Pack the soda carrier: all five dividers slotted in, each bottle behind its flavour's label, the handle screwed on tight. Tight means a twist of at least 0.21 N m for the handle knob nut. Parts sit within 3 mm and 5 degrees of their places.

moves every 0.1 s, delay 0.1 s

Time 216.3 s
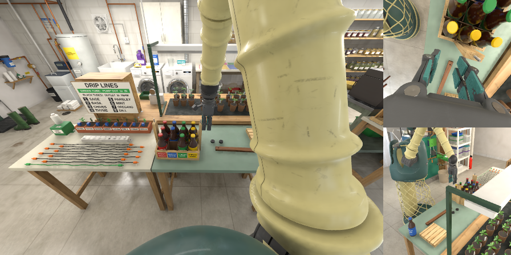C538 R526613398500600500503500600040e519466318

R554505502
R555504501500500499510
R554503501
R554504502
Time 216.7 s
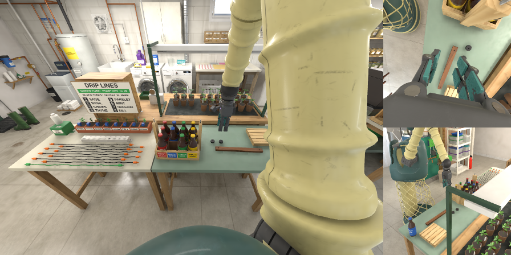C538 R550615399500600500503500600050e534466323

R554504503
R554503502e537503508
R555502502
R555502502
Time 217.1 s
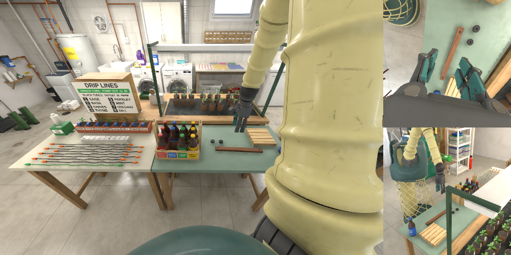C538 R577617400500600500503500600050e551468326

R555503502
R554503503
R554503503
R554502503
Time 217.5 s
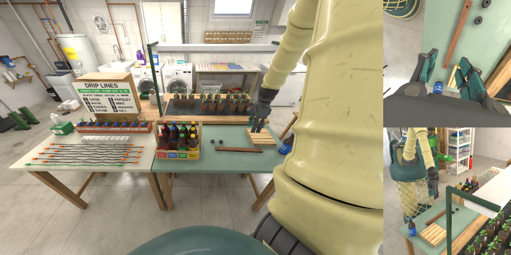C538 R601618401500600500503500600050e566471329

R555502503
R554502502e536511502
R554502502
R555502501
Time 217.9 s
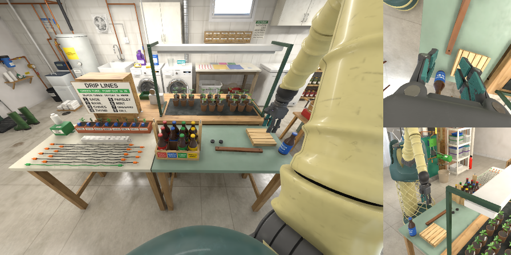C538 R621619402500600500503500600050e582476330

R554501502
R554501503
R554502503
R552504502e525519507
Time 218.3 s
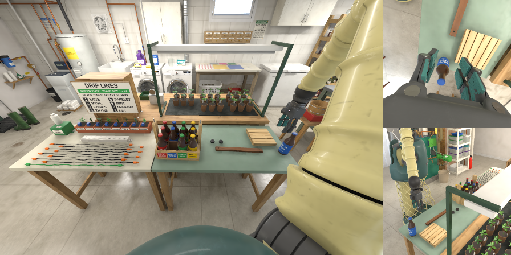C538 R645620403500600500503500600050e596482331

R543505502e515517511
R532506502
R516507501500500499500
R504509498
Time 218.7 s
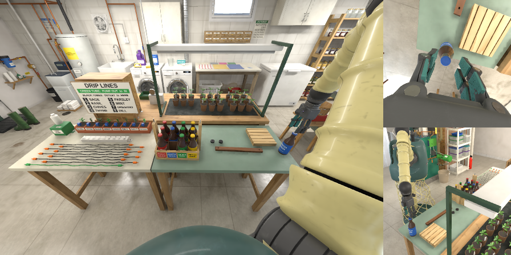C539 R662623404500600500503500600050e601488334

R498507498
R496503499
hold
R496497498
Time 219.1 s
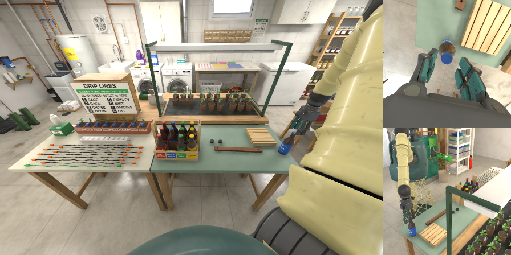C539 R661627403500600500503500600050e598488333

hold
hold
hold
hold
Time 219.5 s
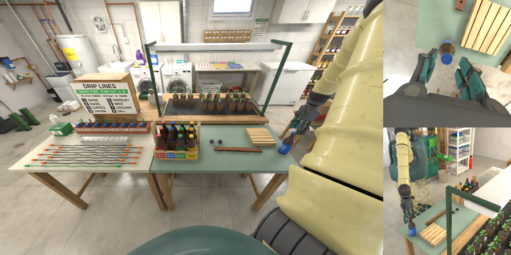C539 R660626403501600500503500600050e597488333

R499502499
hold
hold
hold
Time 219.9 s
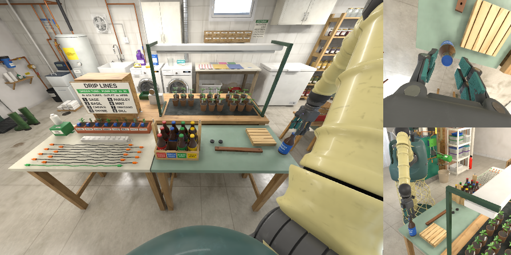C539 R661626403501600500503500600050e601489335

R502502501
hold
R501506500
R500512499
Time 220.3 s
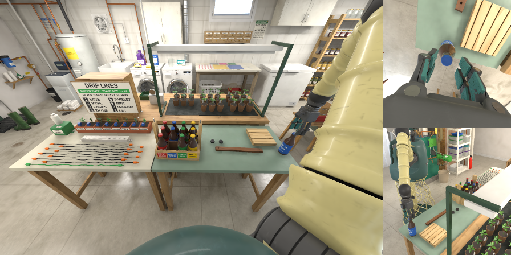C539 R663627404500600500503500600050e602490336

R499516498
R498516499
R498511499
R498505499
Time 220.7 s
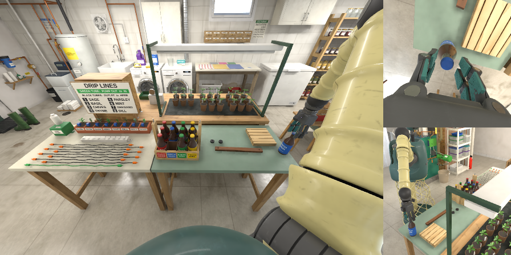C539 R662634404500600500503500600050e603493337

hold
hold
R498498499500500500460
R498498499500500500460
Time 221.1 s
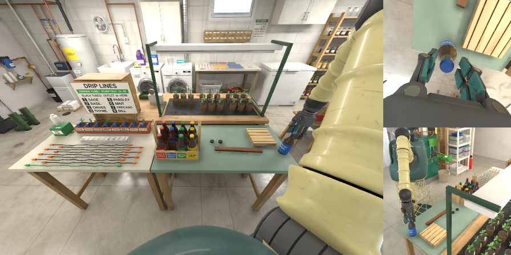C539 R661635403500600500503500600050e601493337

R498498499500500500460
R498499499500500500473
hold
hold
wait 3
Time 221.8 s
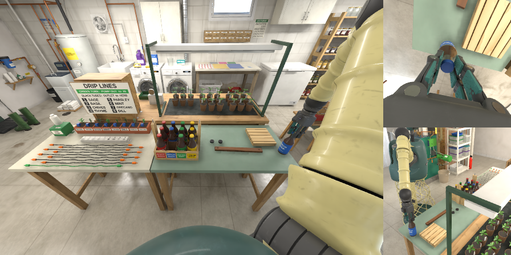C539 R660635403500600500503500600027e601493336

hold
R499498499
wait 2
R499485499
R498471499
R494455499
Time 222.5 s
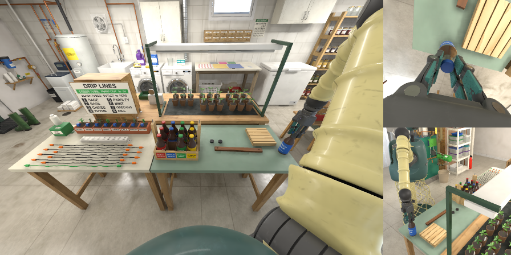C539 R660630402500600499503501600027e597489333

R488446496
R480441496e475482493
R471443496e472485497
R460448497
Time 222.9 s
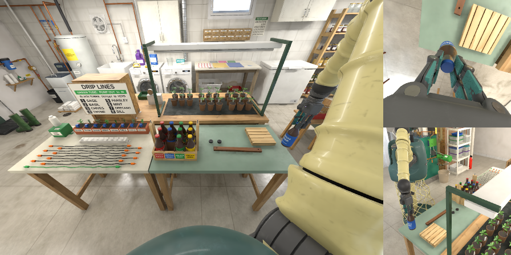C539 R652612400500600500503500600027e578476325

R454454497
R450460496
R449466497e474498507
R449472499e472500510
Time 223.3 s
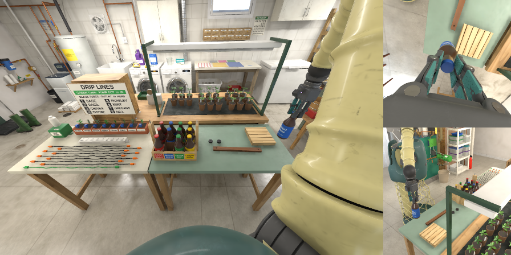C539 R634594399501600500503500600027e558467318

R449477501e477500506
R452482501
R455485502
R457490503
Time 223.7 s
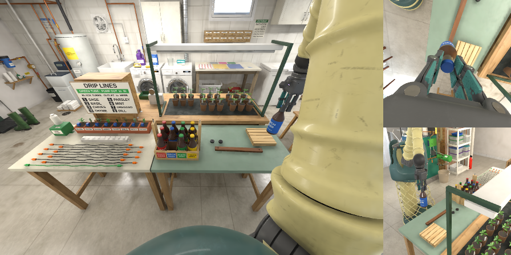C538 R615581401502600500503500600027e552463320

R456494504
R449490501
R442485496
R438485493
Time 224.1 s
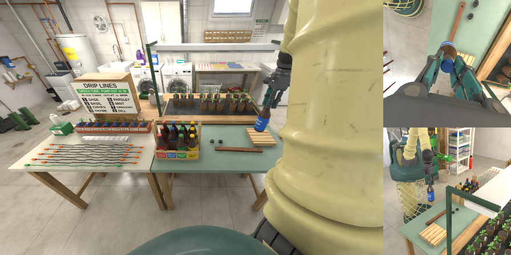C539 R591578401500600500503500600027e531461311

R440487493
R443490496
R448494499
R449497501
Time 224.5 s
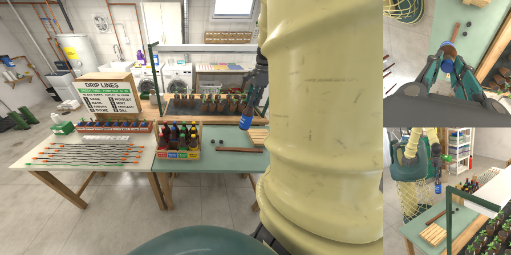C538 R568574400501600500503500600027e518461305

R446495498
R443493496
R443493496e477501482
R445494498e480501482
